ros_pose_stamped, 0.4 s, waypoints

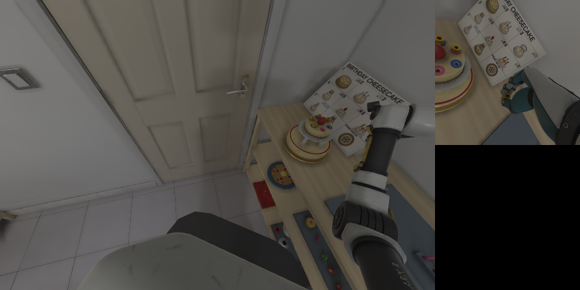R 621 -375 213, 0 0 -100, 92 -40 0, 6, tips 14 35 124, 24 53 125, 6 60 126, -10 43 56, -22 42 51. Base. Camera 64 26 695, 55 22 -81, 37 -93 0
pose: {position: {x: 0.6206, y: -0.3751, z: 0.2129}, orientation: {x: 0.836, y: 0.549, z: -0.003, w: 0.000}}
gripper: {position: 0.0062}
thumb: {thumb_x: 0.0145, thumb_y: 0.0353, thumb_z: 0.1239}
index: {index_x: 0.0235, index_y: 0.0532, index_z: 0.1254}
middle: {middle_x: 0.0059, middle_y: 0.0599, middle_z: 0.1258}
ring: {ring_x: -0.0101, ring_y: 0.0427, ring_z: 0.0557}
little: {little_x: -0.0220, little_y: 0.0416, little_z: 0.0512}
base: {forward: 0.0000, left: 0.0000, turn_left: 0.000}

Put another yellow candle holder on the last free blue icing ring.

pose: {position: {x: 0.6195, y: -0.3764, z: 0.2130}, orientation: {x: 0.835, y: 0.550, z: -0.001, w: -0.001}}
gripper: {position: 0.0000}
thumb: {thumb_x: 0.0145, thumb_y: 0.0461, thumb_z: 0.1203}
index: {index_x: 0.0232, index_y: 0.0506, index_z: 0.1239}
middle: {middle_x: 0.0059, middle_y: 0.0509, middle_z: 0.1217}
ring: {ring_x: -0.0097, ring_y: 0.0415, ring_z: 0.0564}
little: {little_x: -0.0214, little_y: 0.0411, little_z: 0.0517}
base: {forward: 0.0031, left: 0.0115, turn_left: 0.047}
